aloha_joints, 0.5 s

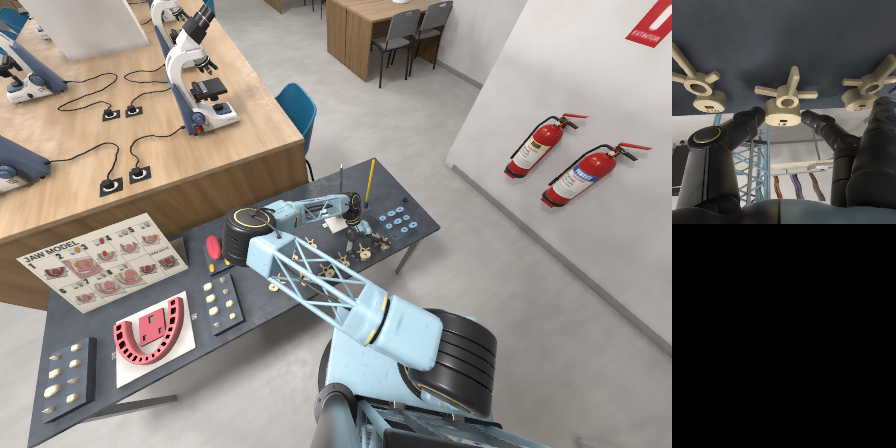R joints -73 85 -59 110 62 67 33, 479 155 45, -36 -38 -85, 60 -80 10, 46, tips 0 -36 176, 30 117 164, 0 33 177, -30 117 163. Torso joints 579. Camera 10 215 997, 54 9 -84, 16 -99 0
[-1.271, 1.477, -1.025, 1.926, 1.078, 1.164, 0.578, 0.30, 0.000, -0.036, 0.176, 0.030, 0.117, 0.164, 0.000, 0.033, 0.177, -0.030, 0.117, 0.163, 0.579]

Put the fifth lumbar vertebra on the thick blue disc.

[-1.293, 1.422, -1.080, 1.965, 1.029, 1.200, 0.566, 0.20, 0.000, -0.022, 0.172, 0.030, 0.108, 0.170, 0.000, 0.014, 0.172, -0.030, 0.102, 0.173, 0.579]
